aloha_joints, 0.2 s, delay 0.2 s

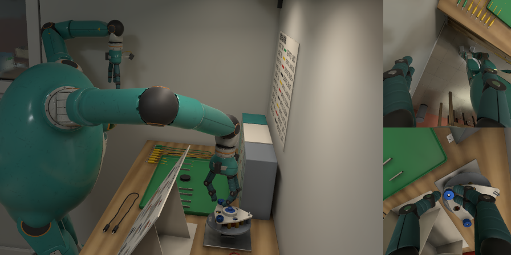R joints 100 86 -101 103 -79 68 -94, 449 -375 100, 0 0 -100, 62 -79 0, 24, tips 0 -21 146, 12 20 147, -12 20 147. L joints 85 123 -49 132 -56 95 -53, 253 376 298, 0 0 -100, 0 -100 0, 126, tips 0 75 145, 12 -74 147, -12 -74 147. Torso joints 471. Base. Camera -51 -1385 691, 34 89 -31, 94 -34 7
[1.480, 2.138, -0.862, 2.306, -0.973, 1.666, -0.926, 1.00, 0.000, 0.075, 0.145, 0.012, -0.074, 0.147, -0.012, -0.074, 0.147, 1.743, 1.497, -1.766, 1.800, -1.380, 1.189, -1.638, 0.19, 0.000, -0.021, 0.146, 0.012, 0.020, 0.147, -0.012, 0.020, 0.147, 0.471, 0.000, 0.000, 0.000]

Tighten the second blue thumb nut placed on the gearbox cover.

[1.481, 2.139, -0.862, 2.306, -0.973, 1.666, -0.926, 1.00, 0.000, 0.075, 0.145, 0.012, -0.074, 0.147, -0.012, -0.074, 0.147, 1.714, 1.506, -1.729, 1.801, -1.391, 1.204, -2.597, 0.19, 0.000, -0.020, 0.146, 0.012, 0.019, 0.147, -0.012, 0.020, 0.147, 0.471, 0.000, 0.000, 0.000]
